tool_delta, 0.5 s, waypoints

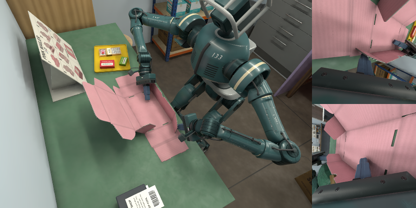R 12 805 666, 13 61 -78, -65 65 40, 0. L 163 784 482, -40 78 48, -28 -60 75, 0. Base. Camera 823, 6 79 61, 100 -7 0

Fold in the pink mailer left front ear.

R497503502499499501500 L539522524505492488500 B500500500
